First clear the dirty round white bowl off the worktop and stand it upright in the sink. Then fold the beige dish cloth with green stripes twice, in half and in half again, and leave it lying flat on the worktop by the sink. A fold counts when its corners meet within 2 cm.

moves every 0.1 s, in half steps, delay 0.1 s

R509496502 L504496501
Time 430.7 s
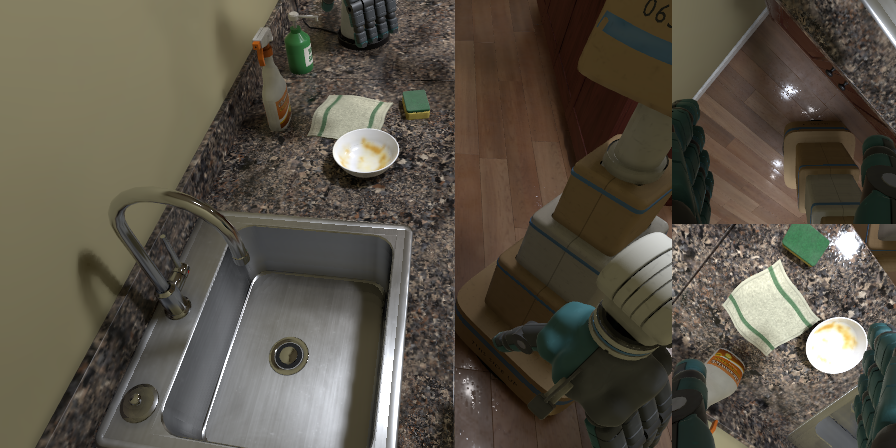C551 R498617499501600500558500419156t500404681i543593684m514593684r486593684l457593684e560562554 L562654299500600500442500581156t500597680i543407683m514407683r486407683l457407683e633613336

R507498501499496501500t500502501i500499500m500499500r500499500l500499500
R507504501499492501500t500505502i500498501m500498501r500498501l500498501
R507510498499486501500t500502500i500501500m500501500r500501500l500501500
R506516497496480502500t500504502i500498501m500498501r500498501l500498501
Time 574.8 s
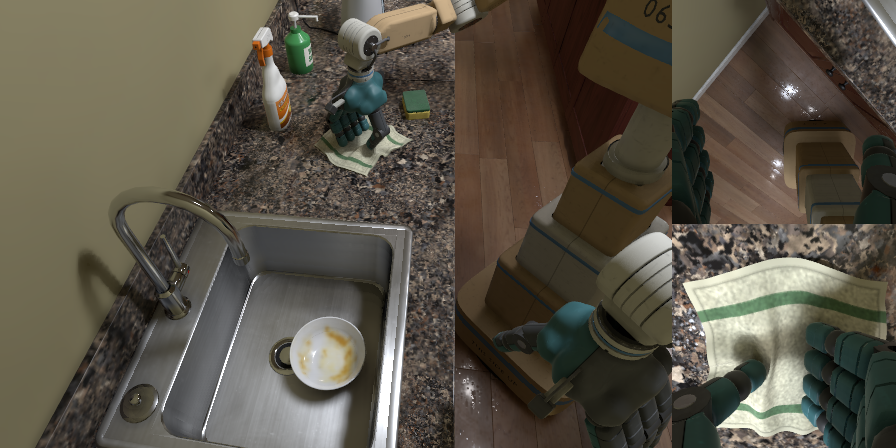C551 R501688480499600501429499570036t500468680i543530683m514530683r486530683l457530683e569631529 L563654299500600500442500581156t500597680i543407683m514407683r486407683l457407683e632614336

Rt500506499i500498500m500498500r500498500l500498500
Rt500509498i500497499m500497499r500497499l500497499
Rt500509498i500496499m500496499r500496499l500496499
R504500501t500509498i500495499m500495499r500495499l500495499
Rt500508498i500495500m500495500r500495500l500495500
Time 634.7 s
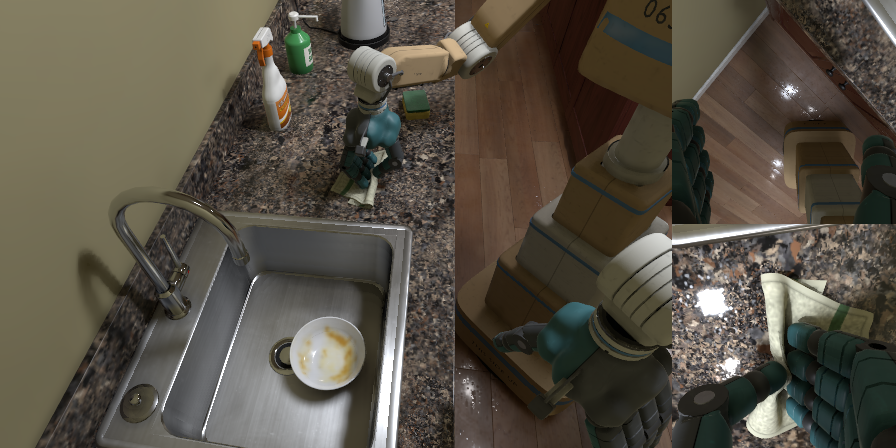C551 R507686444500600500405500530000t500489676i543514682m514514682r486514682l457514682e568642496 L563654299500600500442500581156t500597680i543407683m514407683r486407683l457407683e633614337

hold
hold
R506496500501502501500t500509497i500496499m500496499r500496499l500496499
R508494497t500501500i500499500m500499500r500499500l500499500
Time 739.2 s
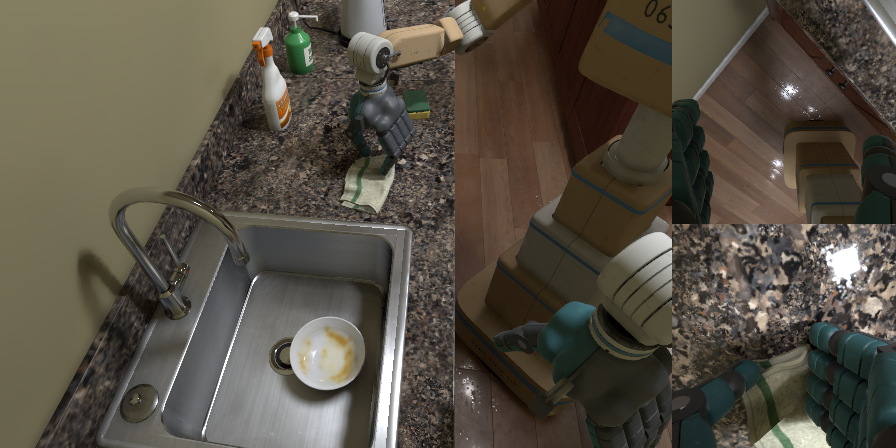C551 R511688462506600497586493449050t500460680i543536683m514536683r486536683l457536683e570638516 L563654299500600500442500581156t500597680i543407683m514407683r486407683l457407683e632614337

R503500500500500500500t500510499i500495499m500495499r500495499l500495499
Rt500518497i500492499m500492499r500492499l500492499
Rt500521495i500491498m500491498r500491498l500491498
Rt500514497i500494499m500494499r500494499l500494499
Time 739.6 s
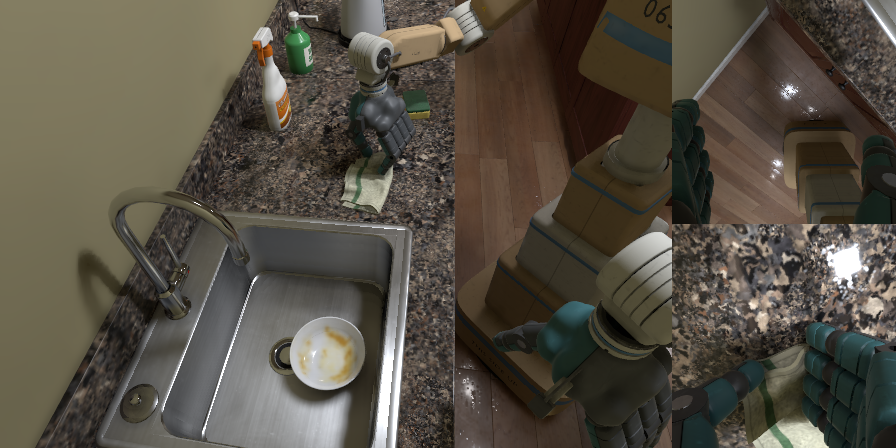C551 R511688462506600497586494449036t500469679i543530683m514530683r486530683l457530683e570638516 L563654299500600500442500581156t500597680i543407683m514407683r486407683l457407683e632614337

Rt500506499
Rt500500502i500498501m500498501r500498501l500498501
Rt500497502i500499501m500499501r500499501l500499501
Rt500496502
Rt500497502
hold
R503492503t500496501i500501500m500501500r500501500l500501500
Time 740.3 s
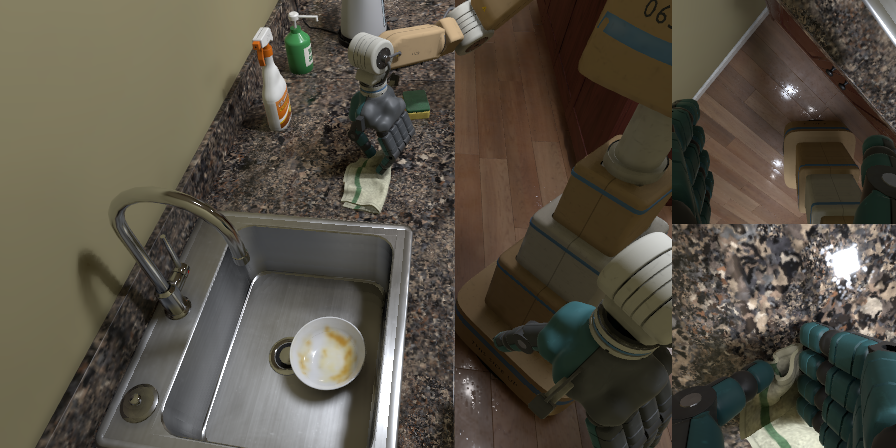C551 R511688462506600497586493449025t500475678i543526683m514526683r486526683l457526683e570638516 L563654299500600500442500581156t500597680i543407683m514407683r486407683l457407683e633614337

R503486503t500495501
R503478503t500489502i500508501m500508501r500508501l500508501
R500472503501500501500t500495501i500503501m500503501r500503501l500503501
R493472510503498506500t500491500i500507500m500507500r500507500l500507500
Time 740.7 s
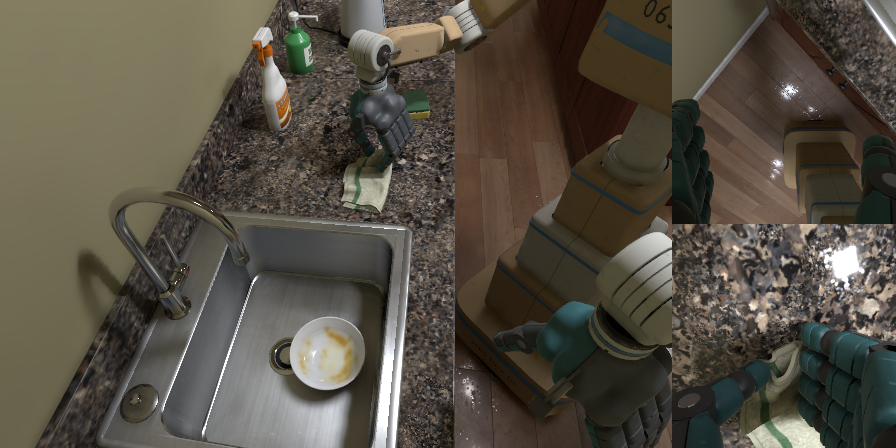C551 R511686462506600497586493449031t500471680i543528683m514528683r486528683l457528683e570637517 L563654299500600500442500581156t500597680i543407683m514407683r486407683l457407683e632614337

R484476520505496507500t500497500i500501500m500501500r500501500l500501500
R478478526505496507500t500492500i500506500m500506500r500506500l500506500
R474478528503498506500t500497500i500502500m500502500r500502500l500502500
R477480525502498504500t500493500i500507500m500507500r500507500l500507500
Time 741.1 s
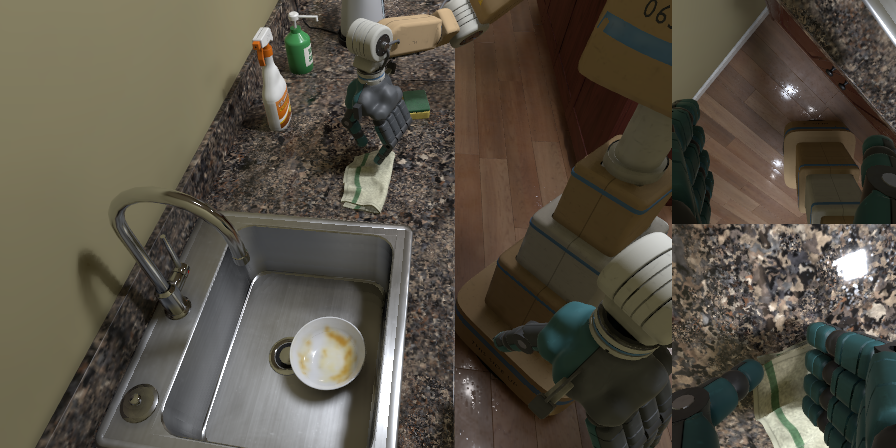C551 R508681466502600500587498451043t500465680i543533683m514533683r486533683l457533683e567634520 L563654299500600500442500581156t500597680i543407683m514407683r486407683l457407683e633614337

R478482524500498503500t500498500i500502500m500502500r500502500l500502500
R477482525500496500500t500493500i500506500m500506500r500506500l500506500
R474482525t500497500i500502500m500502500r500502500l500502500
R475484521t500492500i500507500m500507500r500507500l500507500
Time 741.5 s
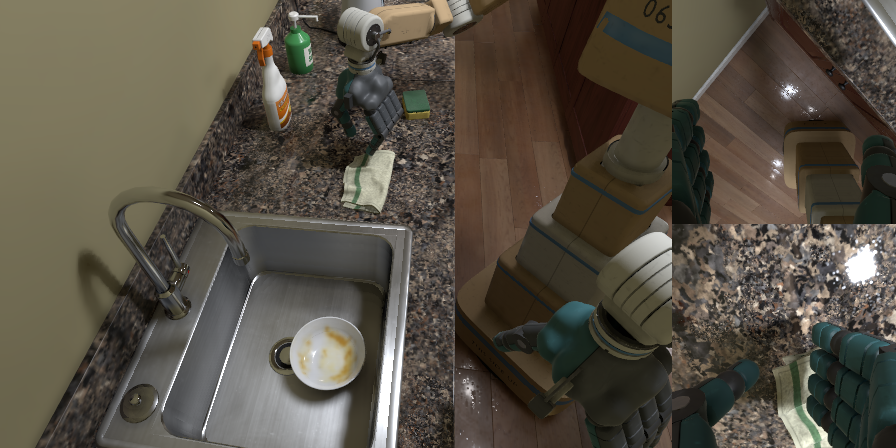C551 R501678472501600500588499453054t500459680i543539684m514539684r486539684l457539684e563628525 L563654299500600500442500581156t500597680i543407683m514407683r486407683l457407683e633614336

R481486515500498503500t500498500i500502500m500502500r500502500l500502500
R486488512t500493500i500506500m500506500r500506500l500506500
R492490509t500493500i500506500m500506500r500506500l500506500
R497492506500500500500
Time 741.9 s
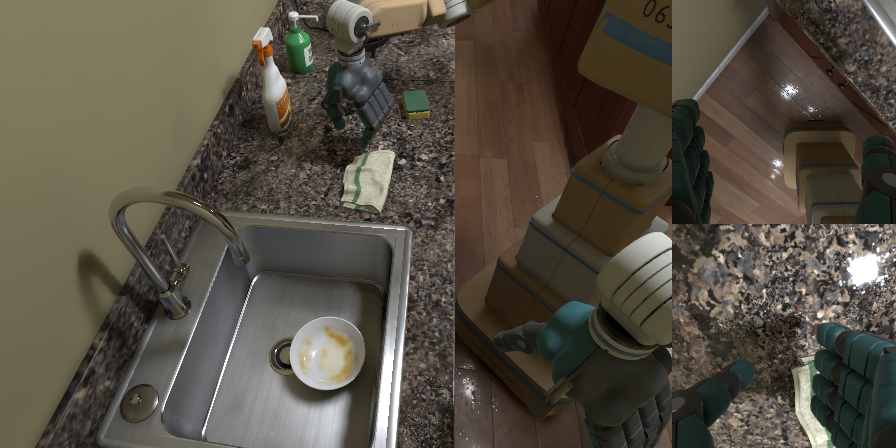C551 R497676476500600500589500454063t500454680i543544684m514544684r486544684l457544684e561625526 L563654299500600500442500581156t500597680i543407683m514407683r486407683l457407683e633614336

hold
hold
hold
R510496495500500500500t500501500
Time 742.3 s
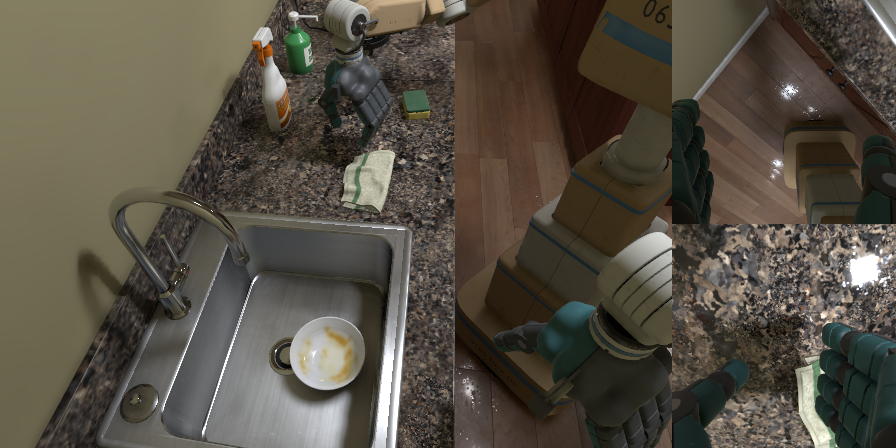C551 R496675476500600500589500454072t500450680i543548684m514548684r486548684l457548684e561625526 L563654299500600500442500581156t500597680i543407683m514407683r486407683l457407683e633614336

R515496489499500499500t500503500i500497500m500497500r500497500l500497500
R521496486498500496500t500505500i500495500m500495500r500495500l500495500
R525498485498502496500t500505500i500492500m500492500r500492500l500492500
R529500480497502494500t500505500i500495500m500495500r500495500l500495500
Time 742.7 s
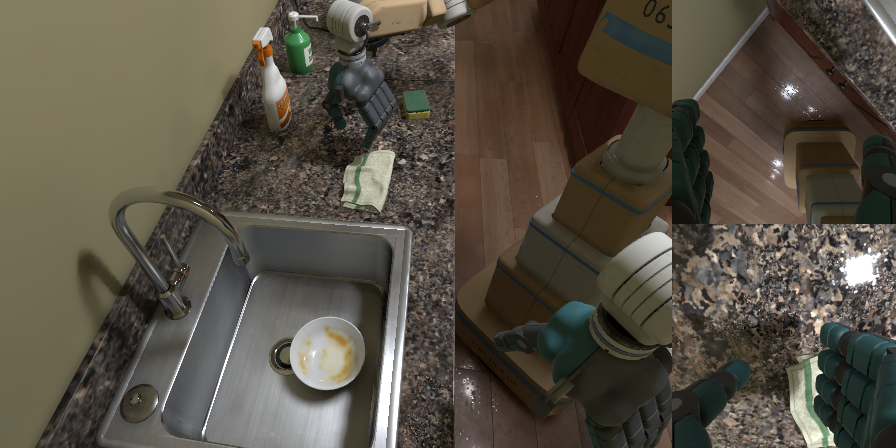C551 R499675474502600500588498453067t500452680i543545684m514545684r486545684l457545684e561626525 L563654299500600500442500581156t500597680i543407683m514407683r486407683l457407683e633614336

R533504479497502494500t500507500i500493500m500493500r500493500l500493500
R530504479497502494500t500511500
R526506481495502493500t500512500i500493500m500493500r500493500l500493500
R521506484495502493500t500512500i500489500m500489500r500489500l500489500
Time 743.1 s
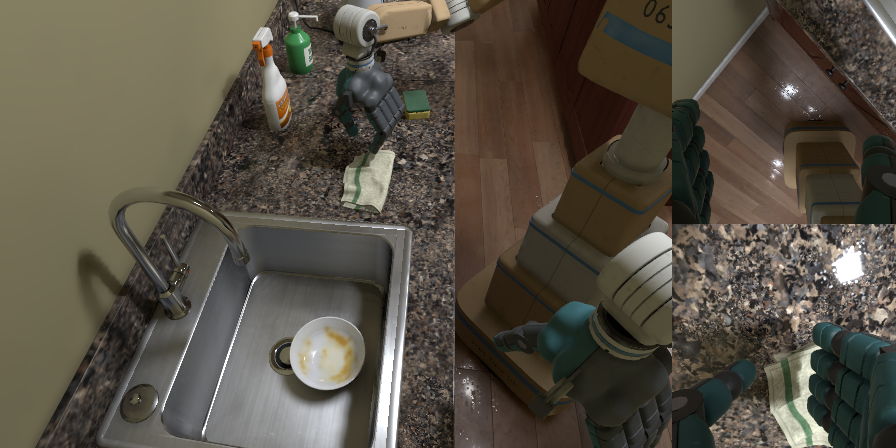C551 R505677469506600497587493452053t500459680i543538684m514538684r486538684l457538684e563629524 L563654299500600500442500581156t500597680i543407683m514407683r486407683l457407683e633614336

R516508485495502493500t500502500i500498500m500498500r500498500l500498500
R514512488497504494500t500508498i500495499m500495499r500495499l500495499
R512514490t500504500i500496500m500496500r500496500l500496500
R508514491499502499500t500505500i500495500m500495500r500495500l500495500
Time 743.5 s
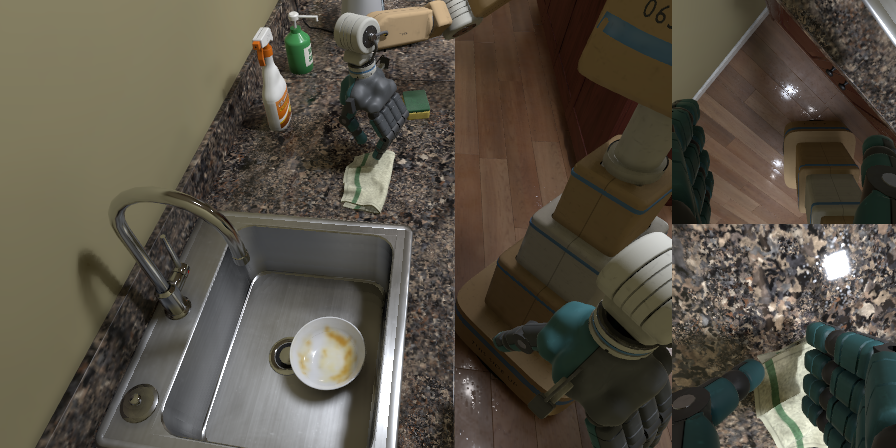C551 R508681466511599494586488450036t500468680i543530683m514530683r486530683l457530683e565632521 L563654299500600500442500581156t500597680i543407683m514407683r486407683l457407683e633614337

R505510494i500496500m500496500r500496500l500496500
Rt500504500i500495500m500495500r500495500l500495500
R504498498t500502500i500499500m500499500r500499500l500499500
Rt500507498i500497499m500497499r500497499l500497499
